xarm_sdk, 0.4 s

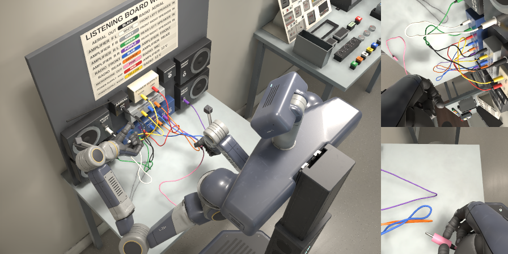R 369 -21 200, 56 33 -76, -26 -80 -54, 1, tips 18 35 105, 19 58 107, 6 45 63, -10 43 56, -22 42 51. L 476 190 412, 22 -97 13, 10 15 98, 12, tips 18 -28 106, 17 -67 108, 6 -44 74, -10 -40 66, -21 -39 59. Base. Camera -272 718 1571, 42 -45 -79, -71 -70 2
right.set_servo_cartesian([369.4, -21.2, 199.9, -144.7, -21.3, -32.5])
right.set_gripper_position(11)
right.move_thumb(17.5, 35.0, 105.2)
right.move_index(18.7, 57.5, 107.0)
right.move_middle(6.2, 44.8, 62.7)
right.move_ring(-10.1, 43.4, 55.7)
right.move_little(-21.7, 41.5, 50.9)
left.set_servo_cartesian([476.1, 190.2, 412.2, 82.7, 7.5, 11.8])
left.set_gripper_position(107)
left.move_thumb(17.5, -27.9, 106.5)
left.move_index(17.4, -66.6, 107.8)
left.move_middle(6.1, -43.6, 73.8)
left.move_ring(-9.9, -40.2, 65.9)
left.move_little(-21.5, -39.2, 59.4)
base.move(0.0, 0.0, 0.0)

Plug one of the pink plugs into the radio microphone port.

right.set_servo_cartesian([428.6, -74.2, 246.3, -132.0, -19.9, -29.7])
right.set_gripper_position(0)
right.move_thumb(19.5, 50.9, 96.3)
right.move_index(21.5, 41.6, 97.0)
right.move_middle(6.2, 44.9, 62.8)
right.move_ring(-10.2, 43.7, 55.5)
right.move_little(-21.1, 40.8, 51.2)
left.set_servo_cartesian([476.2, 190.2, 412.1, 82.7, 7.5, 11.8])
left.set_gripper_position(111)
left.move_thumb(16.8, -27.7, 106.6)
left.move_index(17.3, -66.5, 107.7)
left.move_middle(6.2, -43.2, 73.7)
left.move_ring(-9.9, -40.2, 65.7)
left.move_little(-21.3, -38.7, 59.0)
base.move(-0.1, 0.0, 0.0)
